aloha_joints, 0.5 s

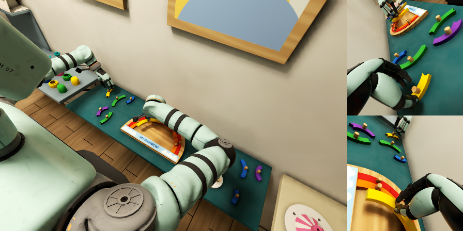R joints 72 35 -74 104 65 -66 60, 466 37 76, -1 0 -100, 67 75 -1, 3, tips 13 31 105, 20 45 105, 5 48 105. L joints 46 56 -29 56 132 -97 -57, 534 393 45, 0 -1 -100, -17 98 -1, 26, tips 12 -20 104, 20 -58 105, 5 -59 105. Torso joints 236. Base. Camera 70 -300 707, 58 29 -76, 53 -85 8
[0.799, 0.985, -0.501, 0.974, 2.299, -1.701, -0.992, 0.32, 0.012, -0.020, 0.104, 0.020, -0.058, 0.105, 0.005, -0.059, 0.105, 1.262, 0.612, -1.285, 1.810, 1.134, -1.154, 1.051, 0.04, 0.013, 0.031, 0.105, 0.020, 0.045, 0.105, 0.005, 0.048, 0.105, 0.236, 0.000, 0.000, 0.000]

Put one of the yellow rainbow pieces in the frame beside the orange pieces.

[0.801, 0.985, -0.504, 0.976, 2.288, -1.699, -0.990, 0.33, 0.012, -0.020, 0.104, 0.020, -0.059, 0.105, 0.005, -0.059, 0.105, 1.257, 0.533, -1.292, 1.774, 1.075, -1.204, 1.139, 0.00, 0.013, 0.039, 0.102, 0.019, 0.042, 0.104, 0.006, 0.045, 0.104, 0.236, 0.000, 0.000, 0.000]
